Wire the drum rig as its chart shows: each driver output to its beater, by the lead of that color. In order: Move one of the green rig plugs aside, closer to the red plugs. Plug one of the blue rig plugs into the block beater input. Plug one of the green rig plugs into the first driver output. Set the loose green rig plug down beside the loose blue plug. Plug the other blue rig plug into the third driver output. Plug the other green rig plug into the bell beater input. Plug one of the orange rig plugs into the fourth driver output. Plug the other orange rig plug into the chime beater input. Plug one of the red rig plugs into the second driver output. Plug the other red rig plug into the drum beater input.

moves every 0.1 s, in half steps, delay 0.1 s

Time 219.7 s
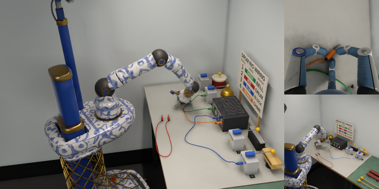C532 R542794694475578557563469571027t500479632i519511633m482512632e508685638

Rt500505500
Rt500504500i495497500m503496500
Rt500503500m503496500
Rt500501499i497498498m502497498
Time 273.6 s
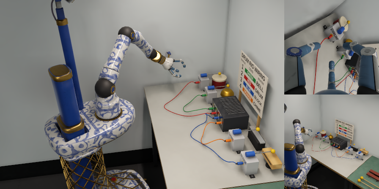C532 R546756738578562508540461417067t500458644i536521643m464521644e464666682

R476476497t500501499
R489490499498500504500
R496496498
hold
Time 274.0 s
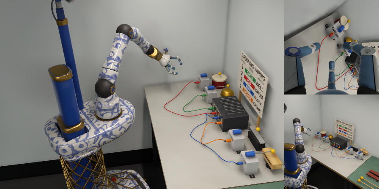C532 R541752737576565508541462417067t500459643i536521644m464521644e461661678

R500500500
hold
hold
hold
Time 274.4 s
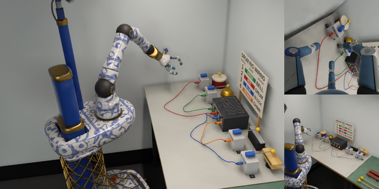C532 R541752737576565508541462417067t500459643i536521644m464521644e462661678

hold
hold
hold
hold
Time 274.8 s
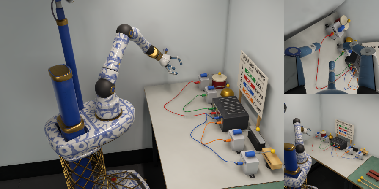C532 R541752737576565508541462417067t500459643i536521644m464521644e462661678

hold
hold
hold
hold
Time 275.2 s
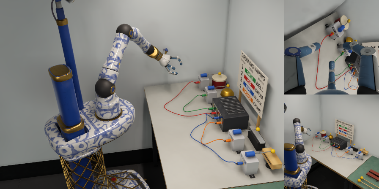C532 R541752737576565508541462417067t500459643i536521644m464521644e462661678

done
